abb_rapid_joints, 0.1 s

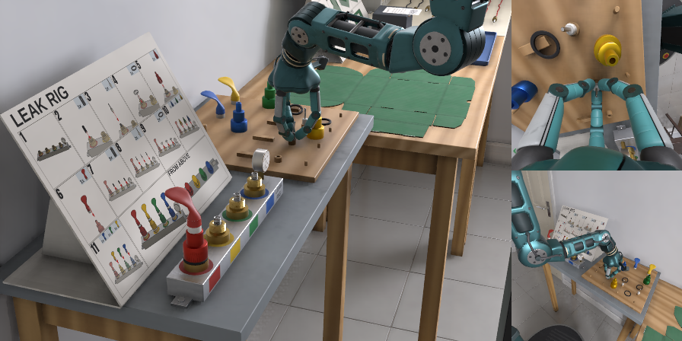R joints 33 -2 96 -22 -60 -145, 356 -219 26, 0 0 -100, -46 89 0, 7, tips 0 -12 152, 10 6 152, -10 6 153. Torso joints 842. Base. Camera 262 1167 605, 11 -90 -43, -99 -12 0
MoveAbsJ [32.8,-1.5,95.7,-21.7,-60.1,-144.9], vmax, fine, tool0;
g_MoveTo 6.6;
Set_thumb [0.0,-11.9,152.3];
Set_index [9.7,5.6,152.4];
Set_middle [-10.1,5.9,153.0];
Set_torso [842.1];
Set_base [0.0,0.0,0.0];

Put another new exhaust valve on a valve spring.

MoveAbsJ [32.7,-1.5,96.8,-21.5,-61.1,-145.3], vmax, fine, tool0;
g_MoveTo 0.0;
Set_thumb [0.0,-7.0,150.2];
Set_index [3.3,2.0,148.7];
Set_middle [-1.3,0.5,148.8];
Set_base [-0.1,0.0,0.0];
